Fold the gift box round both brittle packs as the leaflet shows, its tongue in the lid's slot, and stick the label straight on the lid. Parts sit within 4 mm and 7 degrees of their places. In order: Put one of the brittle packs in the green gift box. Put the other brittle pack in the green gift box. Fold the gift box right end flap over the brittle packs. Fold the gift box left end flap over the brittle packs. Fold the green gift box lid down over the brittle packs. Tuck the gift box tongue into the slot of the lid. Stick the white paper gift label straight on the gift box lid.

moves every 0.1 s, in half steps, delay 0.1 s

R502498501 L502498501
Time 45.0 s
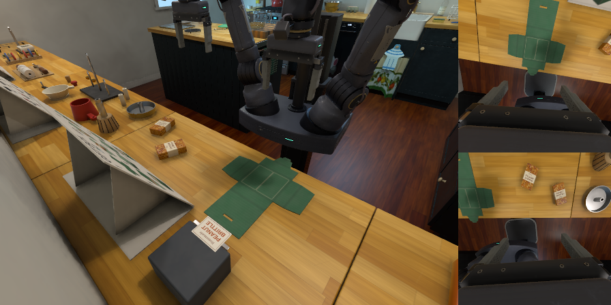C538 R472545447500600500419500559110e499505519 L536557384500600500419500559110e606504419

B500504505
B501515516
B503530531
R510498495 B503544544
B503553554
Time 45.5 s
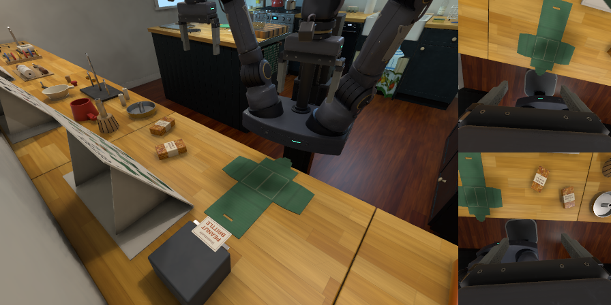C538 R481545435500600500416500554110e502505510 L549557376500600500416500554110e615504416

B503559561
B503558561
B502554556
B502545547
B502531533
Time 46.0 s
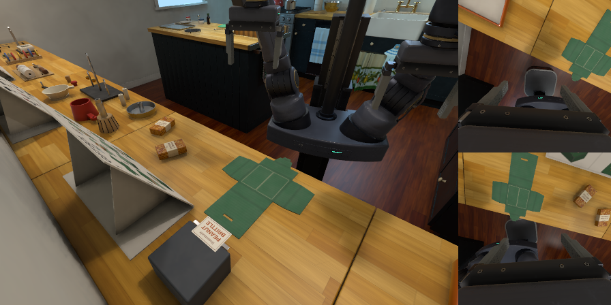C538 R519545399500600500406500535110e523505477 L599557356500600500406500535110e653504409

B502517518
hold
hold
hold
L504500501
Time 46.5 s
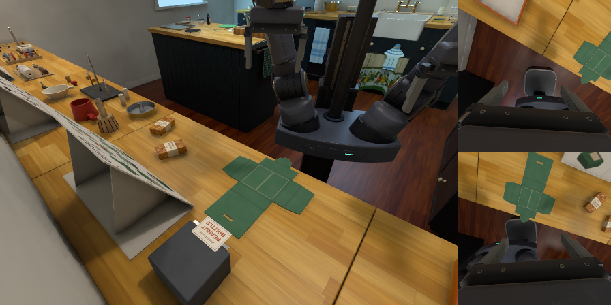C538 R527545393500600500405500531110e531505469 L608557353500600500405500531110e664504408

R504498501 L504500501
hold
hold
R493506508500504500500 L498502499500506500500
R481514515500510500500 L493506496500512500500
R462526526500520500500 L486512491500522500500
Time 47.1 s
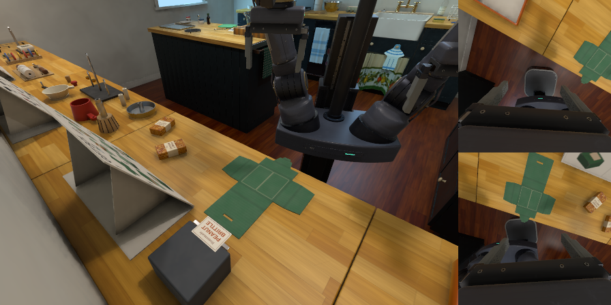C538 R527545393500600500405500532110e531505469 L608557353500600500405500532110e664504408

R445534535500530500500 L481516486500532500500
R432540541500534500500 L478518484500538500500
R425544545500538500500 L476520482500538500500
R421548550499540502500 L474522481499540502500
R421548550499540502500 L472522483499540502500
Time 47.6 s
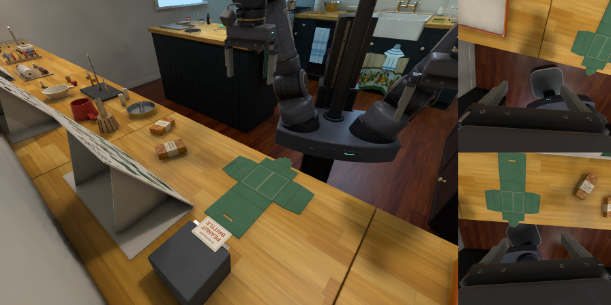C538 R511555402501600500417500556110e533504476 L603562349500600501418500558110e659505403

R420546548500540500500 L476522484498540499500
R417544543500540500500 L476524484498540499500
R418546541499540502500 L476522482500540500500
R420546542499540502500 L477522480500538500500
R422546542499538502500 L477522480499538502500
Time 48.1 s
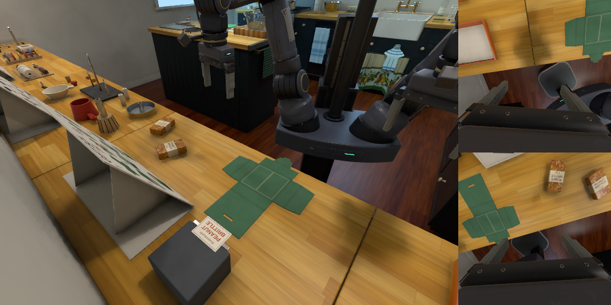C538 R489568414501600500444500583110e535504477 L596568344500600500445500584110e654508396

R423548545499538502500 L479524481499540502500
R422550549502540501500 L477522480500540500500
R421550550502540501500 L477520480500538500500
R420550552499540502500 L477520480500540500500
R420548552499540502500 L477518480497540501500
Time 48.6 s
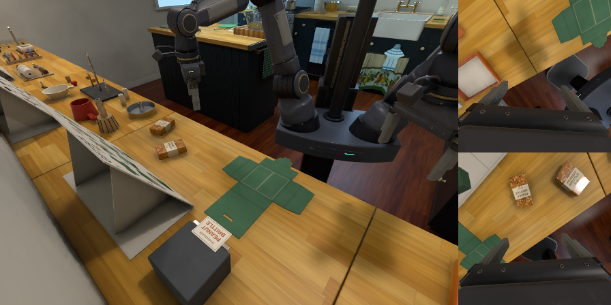C538 R468582426501600500477500597110e529505471 L589575338500600500479500598110e648513389

R424542549499538502500 L477518480497540501500
R422538549499540502500 L475520479500540500500
R422536549499540502500 L477522480500540500500
R421536550500540500500 L479522481500540500500
R427532546500536500500 L480518483500536500500
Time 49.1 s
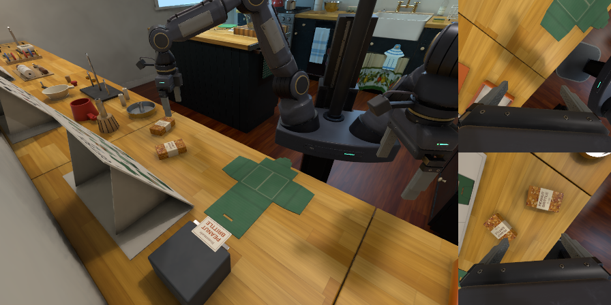C538 R446594439500600500514500599110e517511463 L582580332500600500517500599110e642519382

R434528542499532502500 L480516485500534500500
R452522531499524502500 L485512489499528502500
R473512519501514503500 L492508493499516502500
R489504509 L499502497499508502500
R497500501500502500500
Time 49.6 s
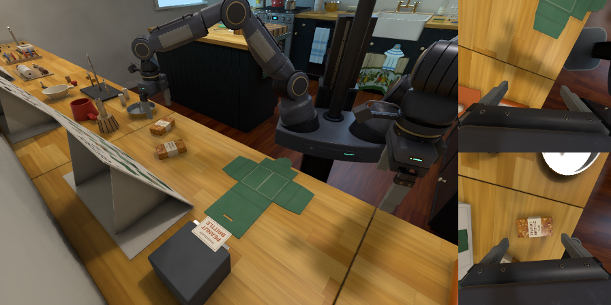C538 R430601448500600500539500592110e505520458 L577584328500600500543500590110e638524378

hold
hold
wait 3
R506496502 L506498502
R506494502
hold
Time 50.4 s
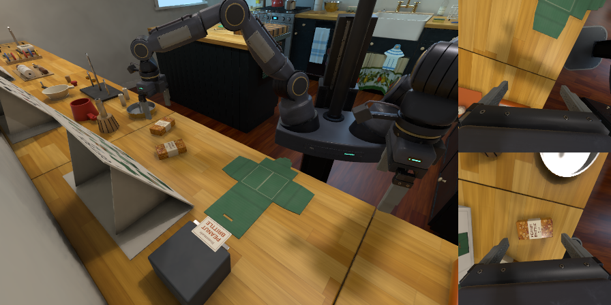C538 R430601448500600500540500592110e504520458 L577585328500600500544500590110e638524378

hold
hold
R504510501
R503524503
R503544505
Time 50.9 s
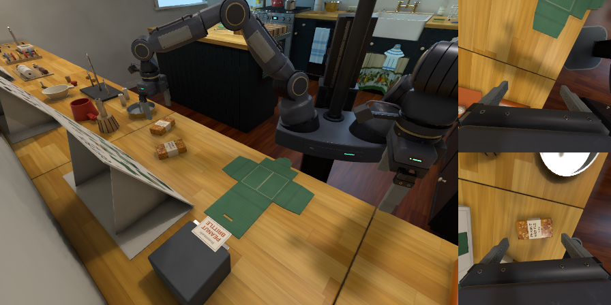C538 R430602448500600500540500592110e505520458 L577584328500600500544500590110e638524378

R503558505
R503562503
R501558503
R499542502499500502500
R502528501
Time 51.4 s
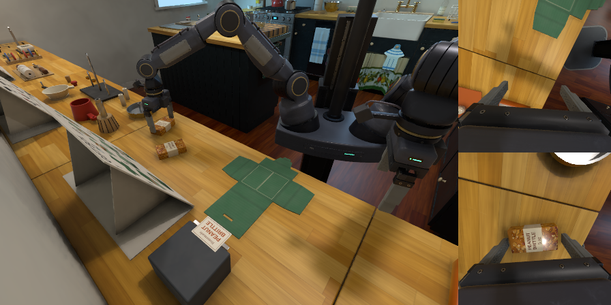C538 R430618449500600500540500592110e501524457 L577584328500600500544500590110e638524378

R504512501
hold
hold
R502498501500500500483
hold
hold
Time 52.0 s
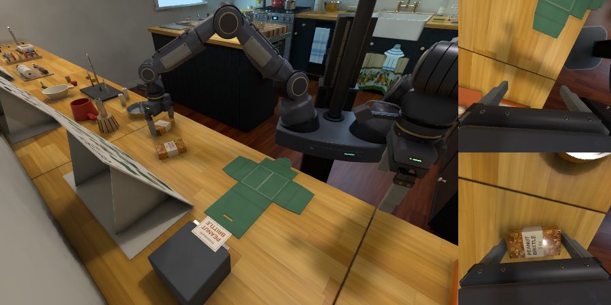C538 R430620449500600500540500592107e499525456 L577584328500600500544500590110e638524378

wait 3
R502498501500500500490
hold
R504496501
R503486503
R504472501
R511448493
R525432481500502500500
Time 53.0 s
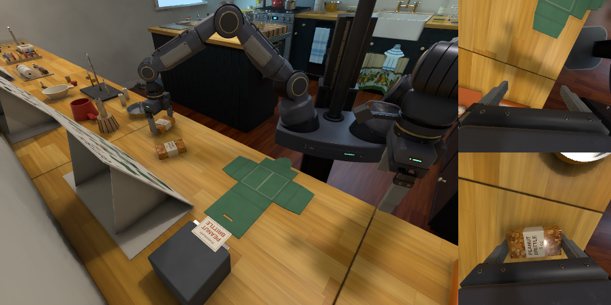C538 R430618449500600500540500592099e500525457 L577584328500600500544500590110e638524378

R552442462500506500500 L504498501
R574464446500508500500
R583482438500508500500
R583490436500506500500
R586494435500506500500
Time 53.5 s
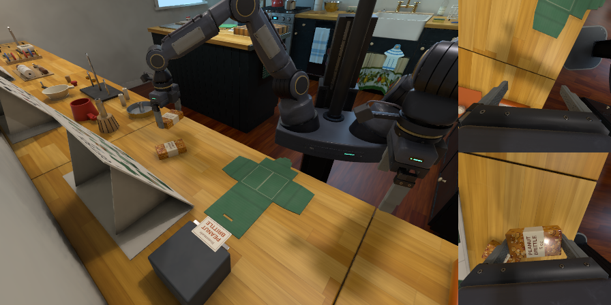C538 R444607438499600500544500590099e512514458 L577584328500600500544500590110e638524378

R586496433498508499500
R589496432498508499500
R586496433500506500500
R585496431500506500500
R586498429501506498500
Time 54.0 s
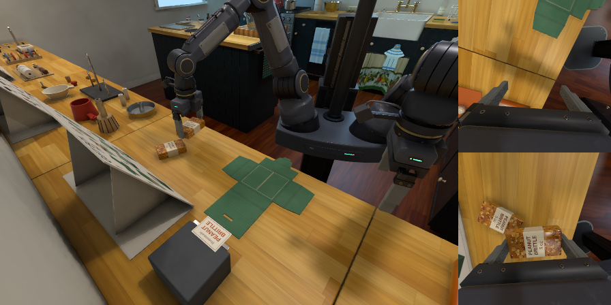C538 R466606420499600500550500587099e522508460 L577584328500600500544500590110e638524378

R585500431501508498500
R585502431498508499500
R584498432498506499500e502500486
R585494431500506500500
R585494431500508500500
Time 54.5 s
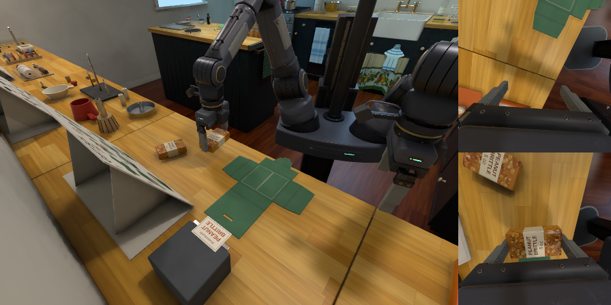C538 R489607400500600500555500583099e525507457 L577584328500600500544500590110e638524378

R587496431498508499500
R588498429498508499500
R587500431500506500500
R587500431500506500500
R584502434498508499500
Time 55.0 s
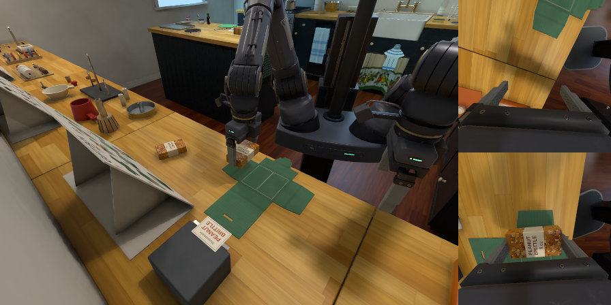C538 R512607381500600500561500579099e527508447 L577584328500600500544500590110e638524378

R578510441498508499500
R566518452
R547518465500504500500
R527514481
R513508492
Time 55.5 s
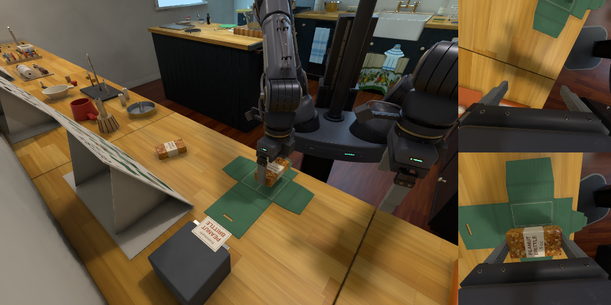C538 R530610367499600500565500576099e532511434 L577584328500600500544500590110e638523378

R504500499
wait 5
R499498502
hold
hold
R501498503
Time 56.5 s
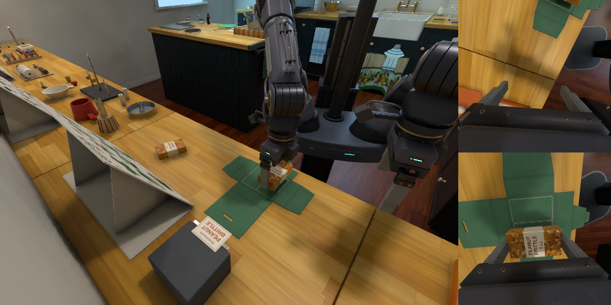C538 R531611366500600500566500576099e532511432 L577584328500600500544500590110e638523378

hold
R499500502
R497506501
R496514501
R497524501
R499532502
R499526502
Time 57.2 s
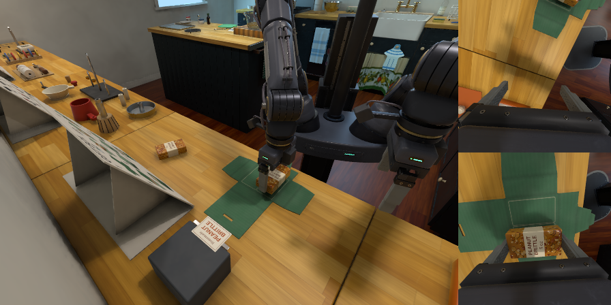C538 R530616365500600500566500575099e532512431 L577584328500600500544500590110e638523378

R499516502
hold
R502500501498500499514
hold
hold
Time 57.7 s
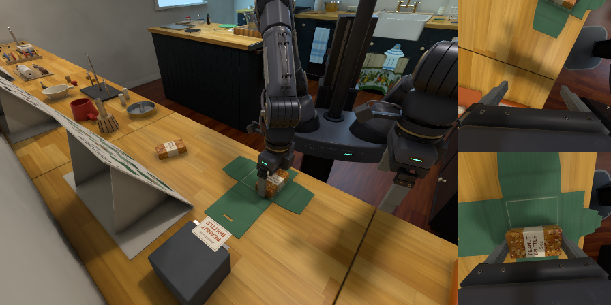C538 R530619365500600500566500575099e531513428 L577584328500600500544500590110e638523378

hold
hold
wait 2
R501488503
R499474502500502500500
R492448506
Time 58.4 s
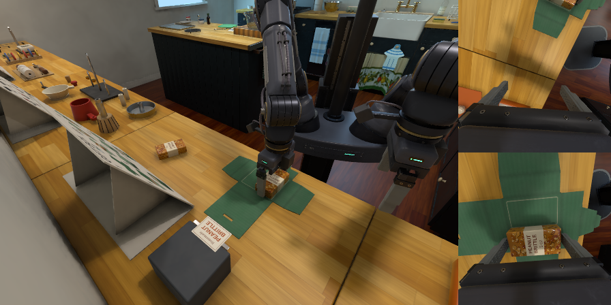C538 R530618365500600499566500575110e531513429 L577584328500600500544500590110e638523378

R479432512500504500500
R452436527500508500500
R425454539502512501500 L501498503
R411476549502514501500
R408490552500512500500
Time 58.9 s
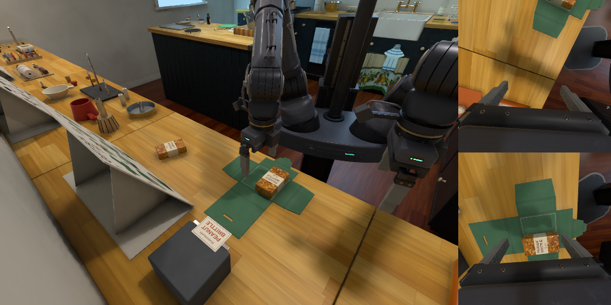C538 R518604371500600500571500570110e530509439 L577584328500600500544500590110e638523378

R405496554500512500500e473502531
R405498549500512500500
R403498549500512500500
R402498551500512500500
R405498549499512502500
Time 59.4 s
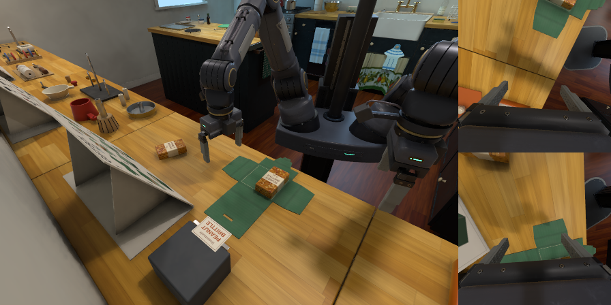C538 R491603385501600500578500562110e524509447 L577584328500600500544500590110e638523378

R409500549499512502500
R406498550502512501500
R406496550502512501500
R400494550499512502500
R400492550499512502500
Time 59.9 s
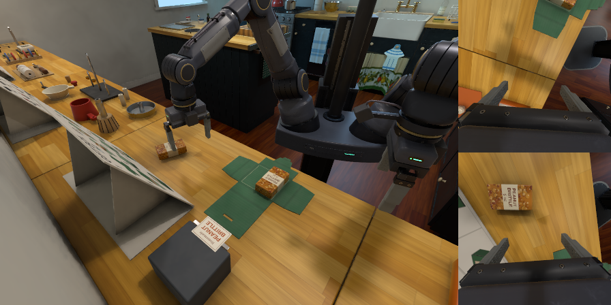C538 R465603398500600500585500553110e518512448 L577584328500600500544500590110e638523378

R410492545500512500500
R427494540500510500500
R449496530499508502500
R471498518
R489498509
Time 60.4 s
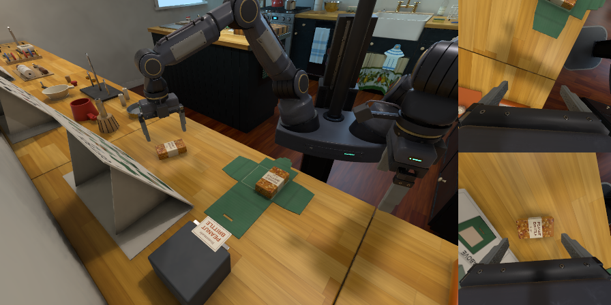C538 R445602408500600500589500545110e510518446 L577584328500600500544500590110e638523378

hold
hold
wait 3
R504496499
hold
R504498501
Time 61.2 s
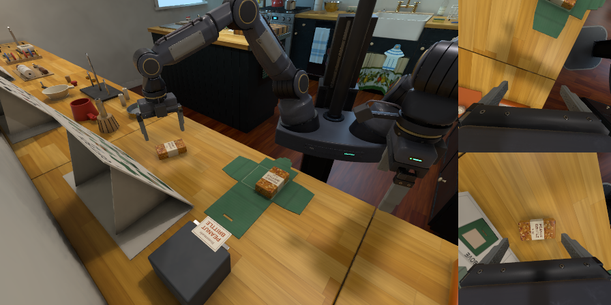C538 R444602408500600500589500545110e509519446 L577584328500600500544500590110e638523378

hold
hold
R506506502500502500500
R510520503
R511540504
R510556503
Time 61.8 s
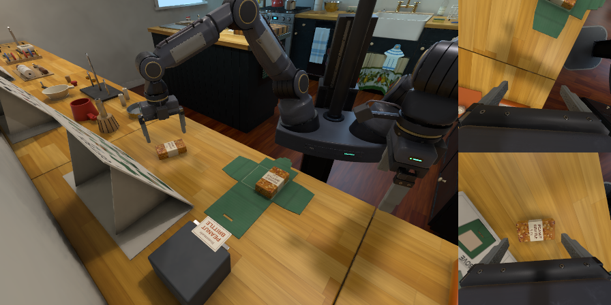C538 R445605408500600500590500544110e509519446 L577584328500600500544500590110e638523378

R507558504
R506552506
R505540504
R504526501500500500483
R502512501
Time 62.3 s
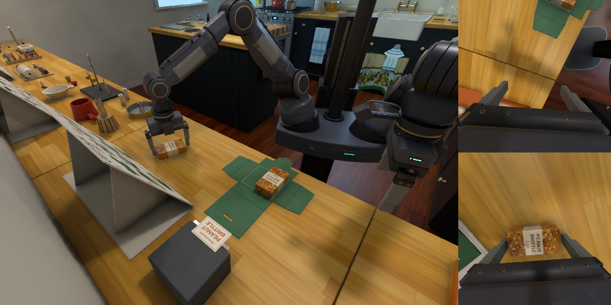C538 R447619409500600500590500544110e507522443 L577584328500600500544500590110e638523378

hold
hold
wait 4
R504496501500500500490
hold
hold
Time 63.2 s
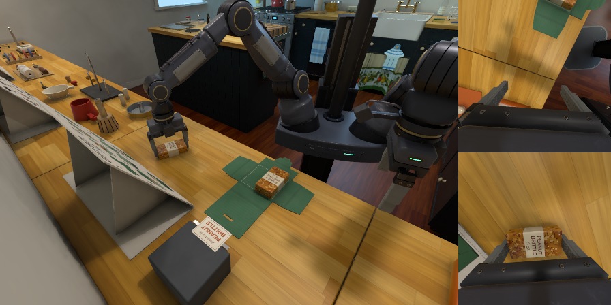C538 R447620409500600500590500544099e506523443 L577584328500600500544500590110e638523378

R502484501
R504468501500498500500
R513448498500482500500
R523436495500460500500
R536442484500438500500
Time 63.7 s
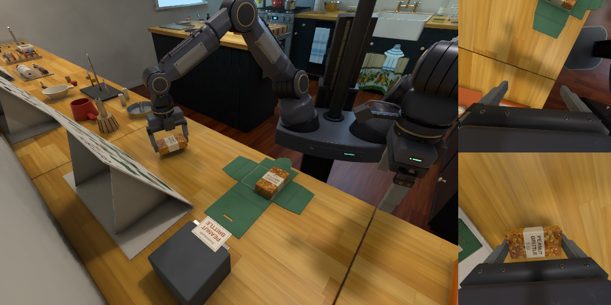C538 R448613409500600500585500552099e508520445 L577584328500600500544500590110e638523378

R549460478500420500500
R561480473500412500500
R569490469500410500500
R569496469500414500500e512490516
R569496469500414500500
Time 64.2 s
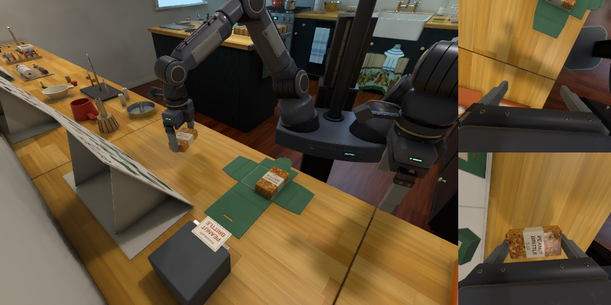C538 R463606402500600500526500597099e514514450 L577584328500600500544500590110e638523378

R572496471500412500500
R577496470500410500500
R572496471500412500500
R569494469501412498500
R565496468501414498500
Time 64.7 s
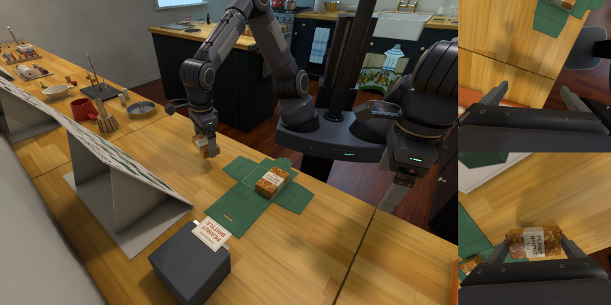C538 R481606393500600500446500584099e518512453 L577584328500600500544500590110e638524378

R567498469500412500500
R568500471498412499500
R569500469498412499500
R569500469500412500500
R569498469500410500500
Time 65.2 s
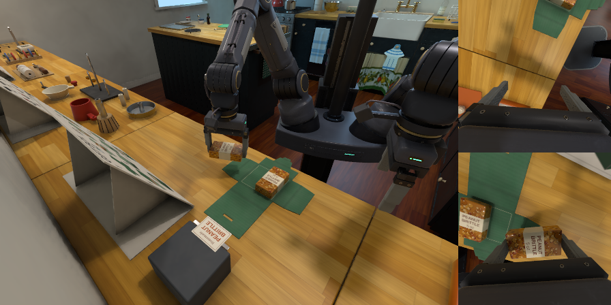C538 R499606385500600500402500518099e519511452 L577584328500600500544500590110e638524378

R568498471500412500500
R568498471500412500500
R561506473500416500500
R551516478500426500500
R536518484498444499500e486514479
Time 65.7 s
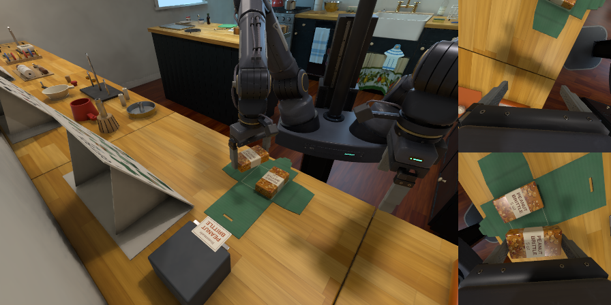C538 R516607377500600501419500442099e518513447 L577584328500600500544500590110e638524378

R524514491498466499500e486512485
R511506497500484500500
hold
hold
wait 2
R501498503
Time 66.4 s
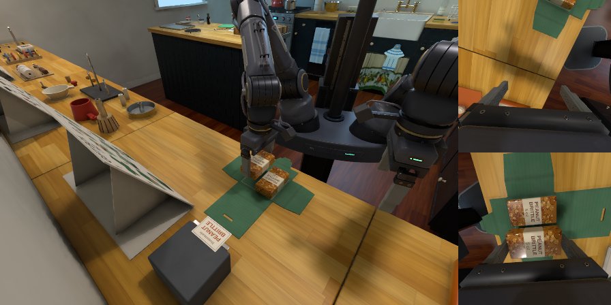C538 R520610375500600500434500425099e516515444 L577584328500600500544500590110e638523378

R499498504
hold
hold
hold
R499508504500498500500
R498520506
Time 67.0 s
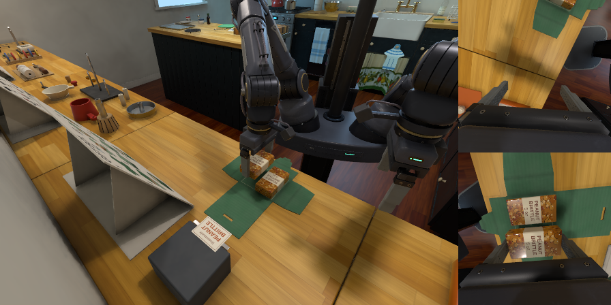C538 R519610375500600500434500425099e516515444 L577584328500600500544500590110e638523378

R501530503
R504536499
R504530499
R503520499
R502508501
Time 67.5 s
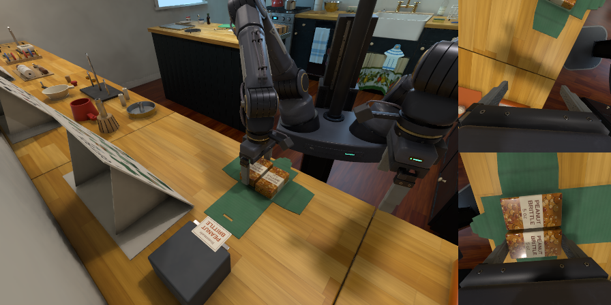C538 R519618375500600501434501425099e514517441 L577584328500600500544500590110e638523378

R503502503500500500514
hold
R502498501
hold
hold
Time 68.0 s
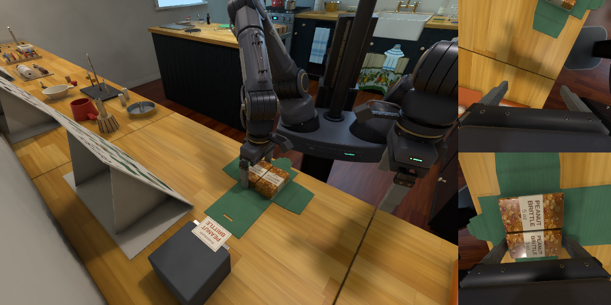C538 R519619375500600500434500425110e514517440 L577584328500600500544500590110e638523378

hold
R501496503 L501500503
R501488503 L493504508500502500500
R498476506 L482510517500506500500
R489460513 L463516530498512499500
R478452524 L446522544498516499500
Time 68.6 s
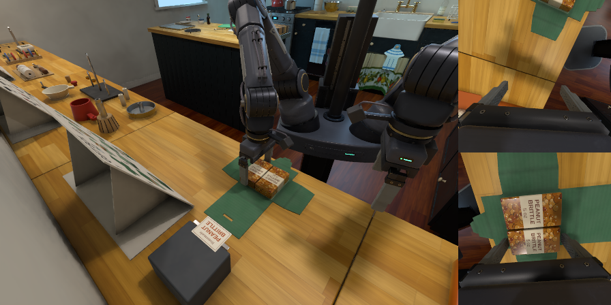C538 R519616376500600501434501424110e514517442 L574586330500600500547500588110e637524378

R457466543 L434526555500520500500
R439484558 L431532560500524500500
R437498560500500500500 L434544557500522500500
R444504551 L442558549500518500500
R459504537 L457568537500510500500
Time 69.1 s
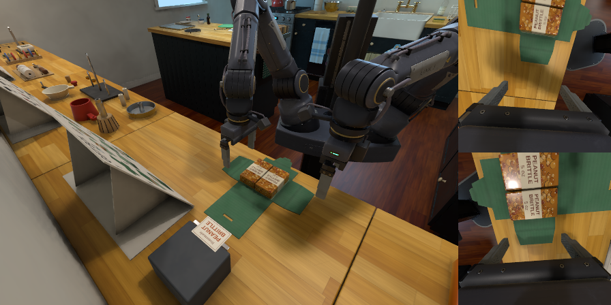C538 R505611388500600500435500424110e516512454 L556596344501600500563500578110e627526380

R478502524 L471568526
R492502512 L484556516
L491536508
R502498501 L499516504
hold
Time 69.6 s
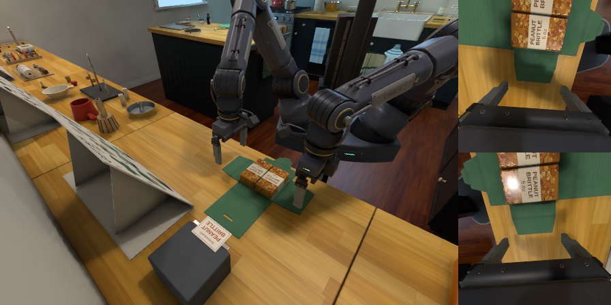C538 R500612392500600500434500424110e517512457 L550610349501600500565500576110e620531379

L504498501
hold
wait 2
R504510499 L503510499
R505522497 L501524498499502502500
R505534497 L501538498
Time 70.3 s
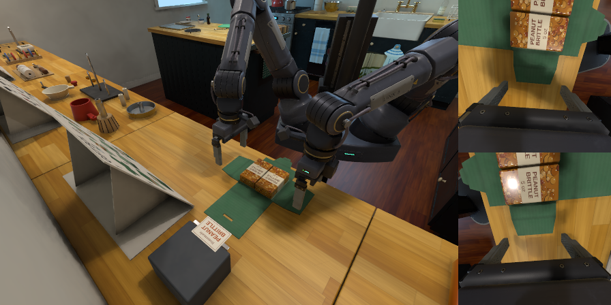C538 R500613392500600500434500424110e516512457 L550612349501600500565500576110e620532378

R505540497 L501544496
R505536497 L503538499
R503524499 L504526501
R504512501 L503512503
hold
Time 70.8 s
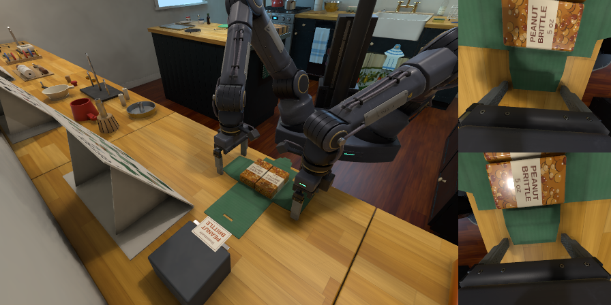C538 R501621391500600500435500424110e513515452 L550621348500600500566500575110e618535376

hold
hold
hold
R504504501500500500474 L501502503500500500474
hold
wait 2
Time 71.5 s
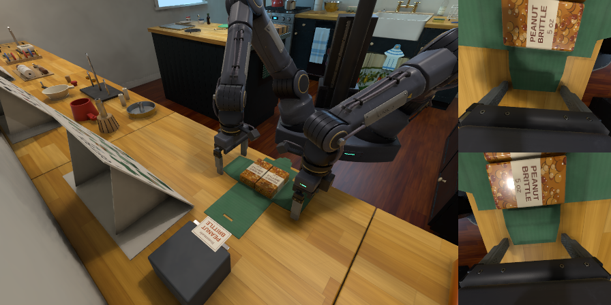C538 R501621391500600500434500424107e513515452 L550621348500600500566500575110e618536376

hold
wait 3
R501502503 L502502501
R500496500 L503494499
R500486500 L501486498
R503476499 L499474502
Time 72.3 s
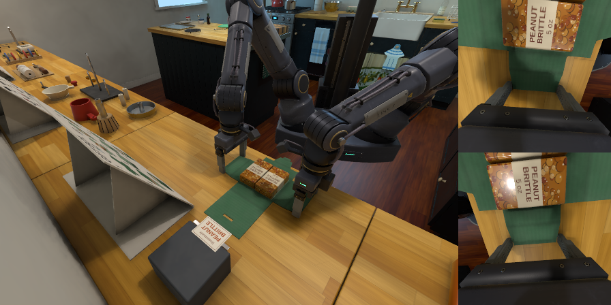C538 R501621391500600500435500424094e513515452 L550621348500600500566500575094e619535376

R507468498 L498466506
R513462494 L493462510
R517460486 L487464515
R521464481 L479468519
R519472485 L484474518
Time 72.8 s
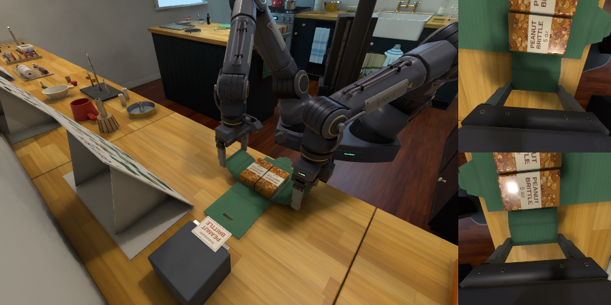C538 R503613389500600501434500425094e515513454 L548613350501600499566500575093e618533378

R513488500 L498492512
R506504513 L514506509
R507514523 L524512510
R508516528 L525514512
R507516525 L524516512
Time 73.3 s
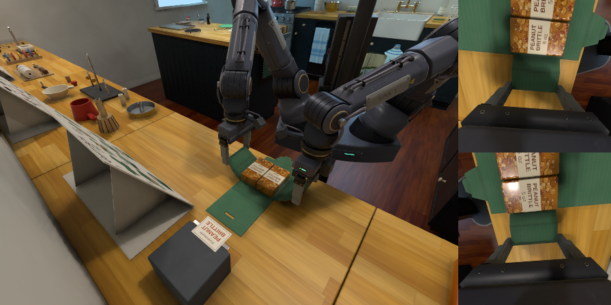C538 R505613391500600500434500424093e517511456 L550613352500600500566500575093e620531379

R506514521 L518516508
R505508512 L511510506
hold
hold
hold
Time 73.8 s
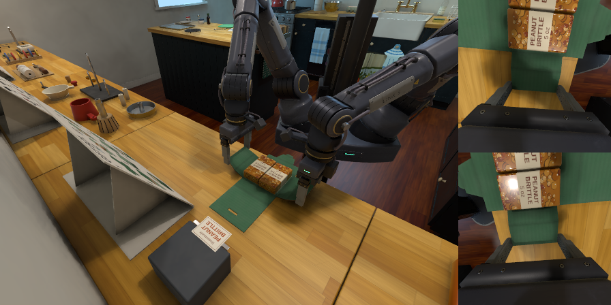C538 R505615395500600500434500425093e518511458 L553616353500600500566500575093e622530379

R504498501500500500514 L503500503500500500514
R504498501500500500513 L503500503500500500513
hold
L502498501
hold
hold
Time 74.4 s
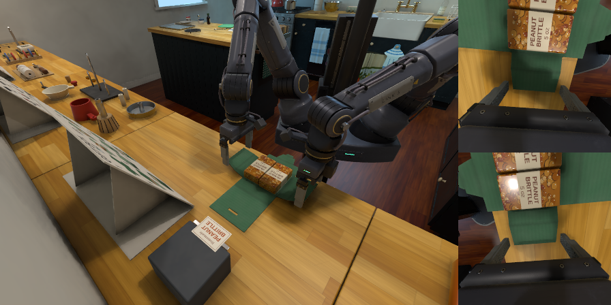C538 R505615395500600500434500425107e518511458 L553616354500600500566500575107e622530379

hold
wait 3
R493496510 L501492503501490503500
R475494526 L497478503502472507500
R470494528 L491470508504448514500
R479494512496500499500 L484474516506424521500
